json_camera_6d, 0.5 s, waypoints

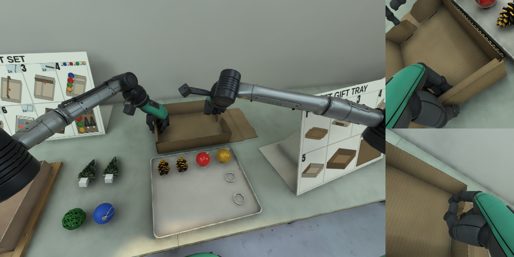R 64 -33 577, -4 70 71, 5 -71 71, 0, tips 32 78 94, 29 109 121, 5 41 64, -10 38 59, -22 38 54. L -143 8 628, -20 71 68, -96 1 -29, 5, tips 15 -36 124, 21 -56 126, 4 -57 125, -13 -57 121, -28 -54 109. Base. Head -14 38. Camera 483, 3 -70 -72
{"right": {"position": [0.064, -0.033, 0.577], "rotation": [-0.998, -0.058, 0.008, 0.047, -0.707, 0.705], "gripper": 0.000, "thumb": [0.032, 0.078, 0.094], "index": [0.029, 0.109, 0.121], "middle": [0.005, 0.041, 0.064], "ring": [-0.010, 0.038, 0.059], "little": [-0.022, 0.038, 0.054]}, "left": {"position": [-0.143, 0.008, 0.628], "rotation": [0.208, 0.705, -0.678, -0.958, 0.007, -0.286], "gripper": 0.005, "thumb": [0.015, -0.036, 0.124], "index": [0.021, -0.056, 0.126], "middle": [0.004, -0.057, 0.125], "ring": [-0.013, -0.057, 0.121], "little": [-0.028, -0.054, 0.109]}, "base": [0.000, 0.000, 0.000], "head": [-0.243, 0.664]}

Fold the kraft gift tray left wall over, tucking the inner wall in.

{"right": {"position": [0.064, -0.033, 0.577], "rotation": [-0.998, -0.055, 0.011, 0.047, -0.707, 0.706], "gripper": 0.000, "thumb": [0.033, 0.078, 0.094], "index": [0.028, 0.110, 0.121], "middle": [0.005, 0.041, 0.064], "ring": [-0.010, 0.037, 0.059], "little": [-0.022, 0.038, 0.054]}, "left": {"position": [-0.143, 0.008, 0.627], "rotation": [0.208, 0.705, -0.678, -0.958, 0.007, -0.287], "gripper": 0.000, "thumb": [0.017, -0.052, 0.119], "index": [0.021, -0.048, 0.123], "middle": [0.004, -0.055, 0.124], "ring": [-0.013, -0.055, 0.120], "little": [-0.028, -0.054, 0.109]}, "base": [0.000, 0.070, -0.001], "head": [-0.242, 0.664]}
